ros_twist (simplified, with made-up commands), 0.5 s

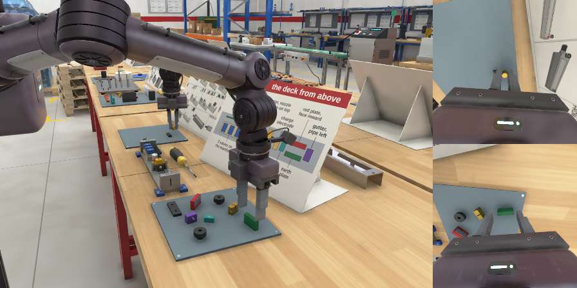R 539 -422 952, 0 0 -100, 18 -98 0, 52. L 556 272 939, 1 0 -100, 97 -25 1, 13. Base. Camera 230 -995 1329, 35 87 -34, 93 -37 0

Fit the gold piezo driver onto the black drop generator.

right_twist: {linear: {x: 0.000, y: 0.000, z: 0.000}, angular: {x: 0.00, y: 0.00, z: 0.00}}
right_gripper: {position: 0.052}
left_twist: {linear: {x: -0.096, y: -0.225, z: 0.074}, angular: {x: 0.00, y: 0.00, z: 0.19}}
left_gripper: {position: 0.000}
cmd_vel: {linear: {x: 0.000, y: 0.000}, angular: {z: 0.000}}
